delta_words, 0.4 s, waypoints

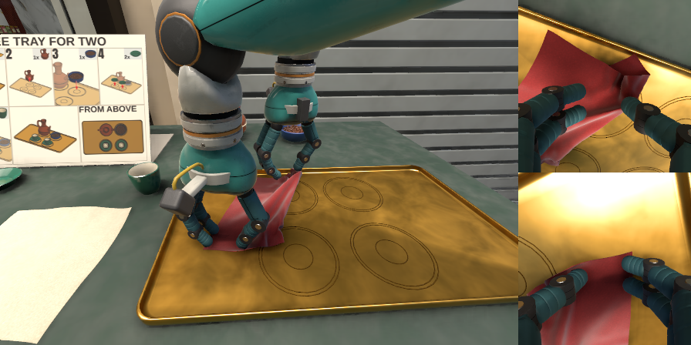R -47 236 209, 0 100 0, -96 0 28, 32, tips 0 -25 146, 12 24 147, -12 25 147. L 52 205 348, 0 100 1, 94 0 34, 32, tips 0 24 144, 12 -25 146, -12 -25 146. Base. Head 14 32. Camera 257, 0 53 85, 100 0 0

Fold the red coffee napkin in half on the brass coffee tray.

R right 1 down 4 tipaway 0 open 5t500497501i500503501m500501501 L right 7 up 1 near 3 ccw 15 close 16t500495501i500504501m500506501 B500500500
